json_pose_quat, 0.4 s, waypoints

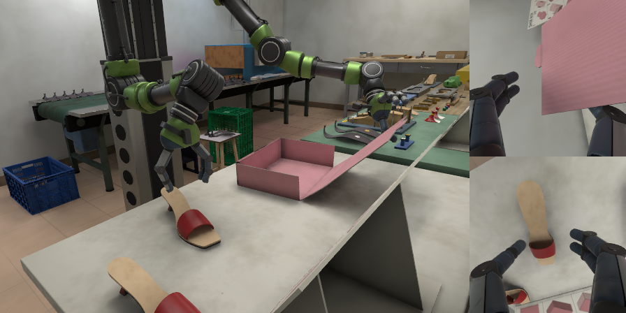R 414 -323 904, 3 3 -100, 38 92 4, 69, tips 0 -44 145, 12 43 147, -12 43 146. L 772 145 989, 55 -82 -11, -6 9 -99, 91, tips 0 55 146, 12 -53 147, -12 -53 147. Base. Camera 924 -817 1213, -56 76 -34, 81 58 -4
{"right": {"position": [0.414, -0.323, 0.904], "rotation": [0.012, 0.193, 0.981, 0.016], "gripper": 0.069, "thumb": [0.000, -0.044, 0.145], "index": [0.012, 0.043, 0.147], "middle": [-0.012, 0.043, 0.146]}, "left": {"position": [0.772, 0.145, 0.989], "rotation": [0.196, -0.216, 0.712, -0.638], "gripper": 0.091, "thumb": [0.000, 0.055, 0.146], "index": [0.012, -0.053, 0.147], "middle": [-0.012, -0.053, 0.147]}, "base": [0.000, 0.000, 0.000]}

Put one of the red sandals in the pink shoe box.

{"right": {"position": [0.387, -0.334, 0.906], "rotation": [-0.050, 0.164, 0.985, 0.009], "gripper": 0.070}, "left": {"gripper": 0.090, "thumb": [0.000, 0.054, 0.146], "index": [0.012, -0.054, 0.147]}}
